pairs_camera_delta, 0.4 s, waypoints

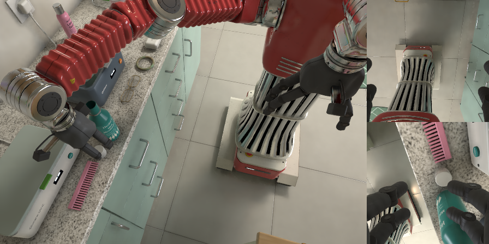R -233 59 600, 6 44 90, -86 -43 27, 45, tips 18 -31 147, 18 31 146, -18 31 146, -18 -31 146. L 258 -24 500, 4 50 87, -96 -21 17, 126, tips 18 74 147, 18 -74 147, -18 -74 147, -18 74 147. Camera 661, -4 -50 -87

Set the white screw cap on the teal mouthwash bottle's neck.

R: position x=-18 y=+2 z=+19 rotation rx=-0.6 ry=-6.3 rz=-13.1 grip=+1 thumb thumb_x=+0 thumb_y=+0 thumb_z=+0 index index_x=+0 index_y=+0 index_z=+0 middle middle_x=+0 middle_y=+0 middle_z=+0 ring ring_x=+0 ring_y=+0 ring_z=+0 | L: position x=+0 y=+0 z=+0
